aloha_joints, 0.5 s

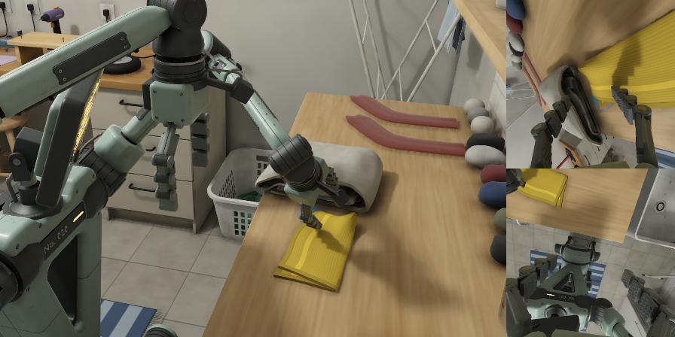R joints 160 23 -116 81 -29 108 -127, 398 -86 268, 0 0 -100, 0 -100 0, 116. L joints 142 22 -133 97 -79 95 33, 574 247 65, 23 63 -74, -25 -70 -67, 80. Torso joints 226. Camera 628 -669 629, -20 86 -47, 97 23 2
[2.471, 0.383, -2.318, 1.699, -1.383, 1.666, 0.581, 0.69, 2.798, 0.397, -2.031, 1.416, -0.509, 1.881, -2.221, 1.00, 0.226]

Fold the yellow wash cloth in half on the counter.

[2.497, 0.355, -2.282, 1.663, -1.344, 1.713, 0.559, 0.69, 2.797, 0.395, -2.031, 1.415, -0.509, 1.881, -2.221, 1.00, 0.226]
